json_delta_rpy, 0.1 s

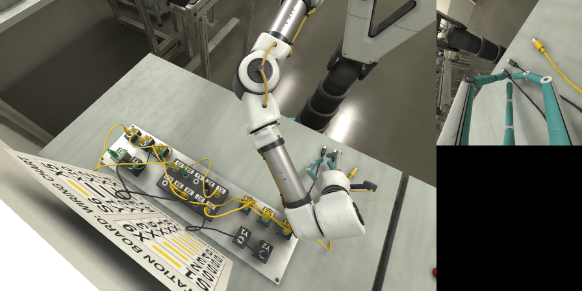R 367 42 36, -79 -3 -61, 61 3 -79, 15, tips 0 -14 200, 12 7 200, -12 7 200. Base. Camera 771 -139 688, -40 -22 -89, -46 89 -2

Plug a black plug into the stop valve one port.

{"arm": {"grip": 0.08}}
